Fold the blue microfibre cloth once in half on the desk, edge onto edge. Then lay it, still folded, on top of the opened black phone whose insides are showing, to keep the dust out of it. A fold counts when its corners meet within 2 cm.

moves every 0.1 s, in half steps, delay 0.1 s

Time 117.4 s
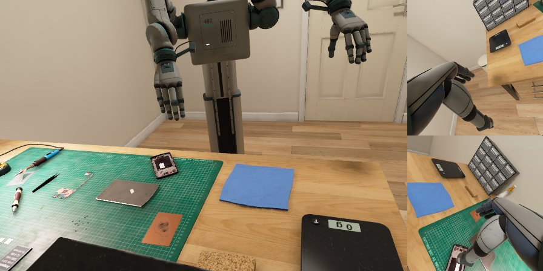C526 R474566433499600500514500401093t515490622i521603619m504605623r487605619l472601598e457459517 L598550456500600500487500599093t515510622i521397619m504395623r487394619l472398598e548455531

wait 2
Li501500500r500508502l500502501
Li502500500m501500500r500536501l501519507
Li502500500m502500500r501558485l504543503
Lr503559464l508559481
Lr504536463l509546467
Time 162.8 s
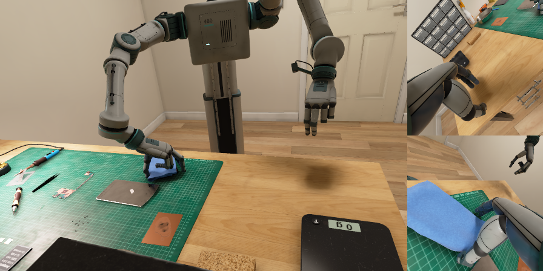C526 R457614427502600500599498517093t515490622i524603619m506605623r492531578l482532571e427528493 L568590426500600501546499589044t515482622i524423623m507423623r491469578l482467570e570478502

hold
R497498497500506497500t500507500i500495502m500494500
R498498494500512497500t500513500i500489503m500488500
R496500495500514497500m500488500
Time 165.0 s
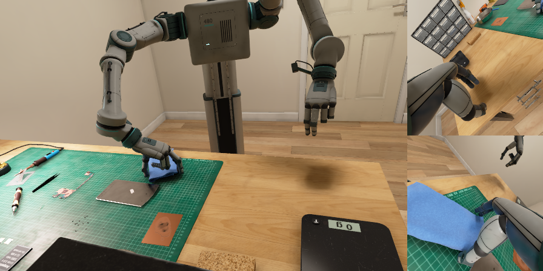C526 R456613425503600500600497502093t515491622i524604619m506605623r491531576l482532568e424525495 L568590426500600501546499589044t515482622i524423623m507423623r491469578l482467570e570478502

R500494500r500500501
R500488500
R500478500l501500501
R500462500
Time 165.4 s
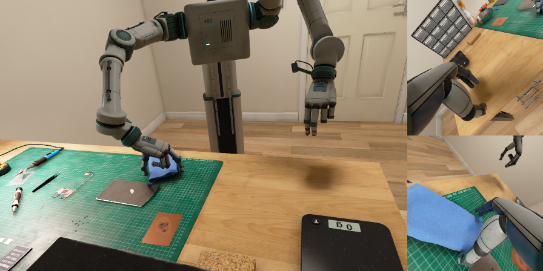C526 R456611425503600500600497502093t515490622i524604619m506605623r491532578l481533570e423524495 L568590426500600501546499589044t515482622i524423623m507423623r491469578l482467570e570478502

R497446500502502499500
R480432498502506499500l500500501
R459426498501508502500
R432436497501514502500
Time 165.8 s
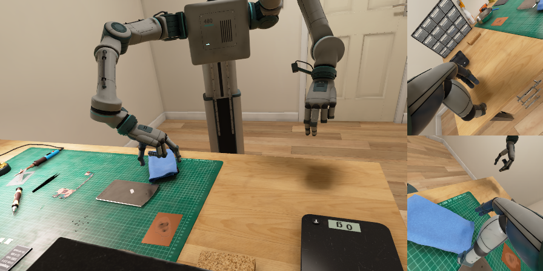C526 R454600425503600500600497500093t515490622i524604619m506605623r491532579l482532570e419517497 L568590426500600501546499589044t515482622i524423623m507423623r491469578l482467570e570478502

R411454497501522502500
R410464495501522502500
R420470495501520502500
R436476496500516503500
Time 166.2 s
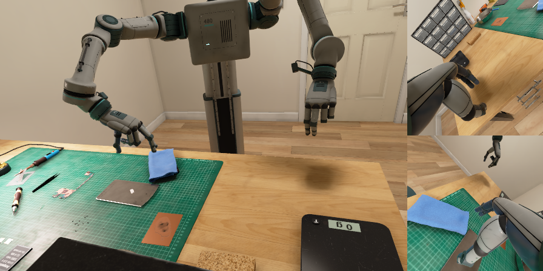C526 R437589424502600500599498486093t515490622i524604619m506605623r491532579l482532570e413511503 L568590426500600501546499589044t515482622i524423623m507423623r491469578l482467570e570478502

R453480497500512503500
R473488499
hold
hold
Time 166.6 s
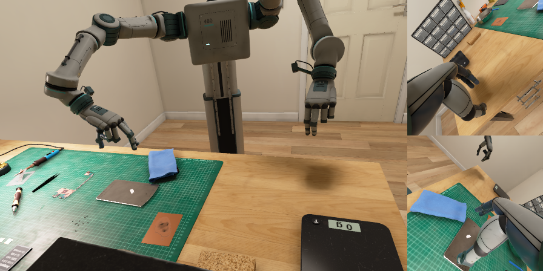C526 R427584423501600500597499477093t515490622i524604619m506605623r491532579l482532570e410510505 L568590426500600501546499589044t515482622i524423623m507423623r491469578l482467570e570478502

hold
hold
hold
hold
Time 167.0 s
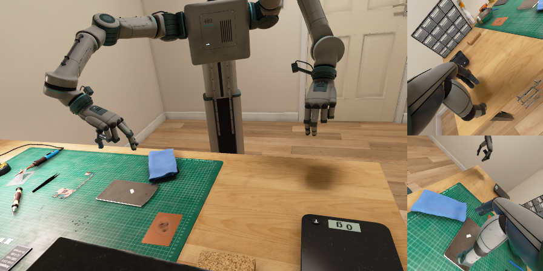C526 R427585423500600500597500478093t515490622i524604619m506605623r491532579l482532570e410510505 L568590426500600501546499589044t515482622i524423623m507423623r491469578l482467570e570478502

hold
hold
hold
hold
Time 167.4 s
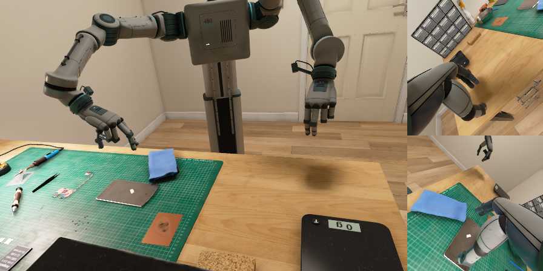C526 R427585423500600500597500478093t515490622i524604619m506605623r491532579l482532570e410510505 L568590426500600501546499589044t515482622i524423623m507423623r491469578l482467570e570478502

hold
hold
hold
hold
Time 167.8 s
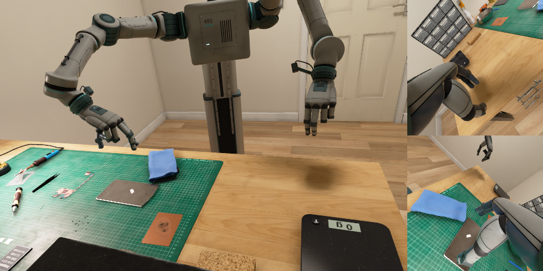C526 R427585423500600500597500478093t515490622i524604619m506605623r491532579l482532570e410510505 L568590426500600501546499589044t515482622i524423623m507423623r491469578l482467570e570478502

done
